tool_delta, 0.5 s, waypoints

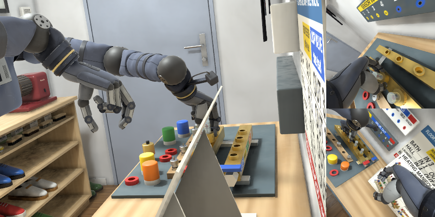R -136 186 791, 0 100 1, 100 0 8, 40, tips 15 19 124, 24 74 125, 7 74 125, -10 40 66, -22 39 59. L 81 318 1079, 0 100 0, -61 0 -79, 27, tips 15 -23 124, 24 -64 125, 6 -65 126, -10 -40 66, -22 -39 60. Base. Camera 399, -3 21 98, 99 14 0

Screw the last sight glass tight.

R501500500t500500500i500500500m500500500r500500500l500500500 L501501500500499585482t502482496i498505498m499506496r500500495l502500495 B500500500
